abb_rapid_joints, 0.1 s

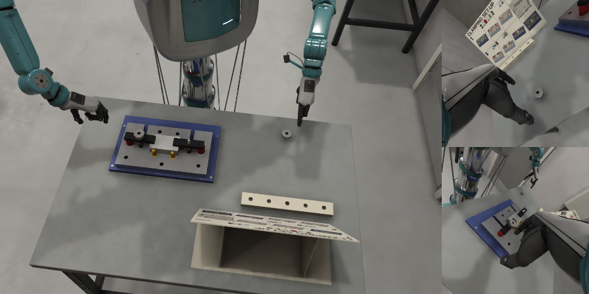R joints 38 103 -87 105 149 -38 -113, 211 -458 182, 0 0 -100, 40 92 0, 41, tips 15 8 124, 15 85 125, 6 43 74. L joints 19 44 -45 106 35 -51 16, 418 197 117, 0 0 -100, -86 51 0, 58, tips 15 3 125, 15 -96 126, 6 -44 74. Torso joints 518. Base. Camera 1033 -456 1180, -47 27 -84, 44 90 4
T_ROB_R: MoveAbsJ [37.6,103.0,-86.8,104.9,149.2,-38.1,-112.5], vmax, fine, tool0;
T_ROB_R: g_MoveTo 40.8;
T_ROB_R: Set_thumb [15.2,8.4,124.2];
T_ROB_R: Set_index [15.1,85.2,125.0];
T_ROB_R: Set_middle [5.9,43.4,74.0];
T_ROB_L: MoveAbsJ [19.4,44.2,-44.8,105.8,34.7,-51.2,15.6], vmax, fine, tool0;
T_ROB_L: g_MoveTo 58.2;
T_ROB_L: Set_thumb [15.3,3.1,124.9];
T_ROB_L: Set_index [15.4,-96.4,125.9];
T_ROB_L: Set_middle [6.2,-43.8,73.6];
Set_torso [518.1];
Set_base [0.0,0.0,0.0];

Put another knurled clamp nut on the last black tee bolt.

T_ROB_R: MoveAbsJ [37.6,103.0,-86.8,104.9,149.2,-38.1,-112.6], vmax, fine, tool0;
T_ROB_R: g_MoveTo 41.2;
T_ROB_R: Set_thumb [14.8,8.8,124.2];
T_ROB_R: Set_index [15.1,85.4,125.0];
T_ROB_R: Set_middle [5.8,43.5,73.9];
T_ROB_L: MoveAbsJ [18.6,36.9,-45.7,100.5,26.4,-51.0,19.3], vmax, fine, tool0;
T_ROB_L: g_MoveTo 51.4;
T_ROB_L: Set_thumb [15.3,-2.9,125.9];
T_ROB_L: Set_index [15.4,-90.4,126.9];
T_ROB_L: Set_middle [6.1,-43.7,72.6];
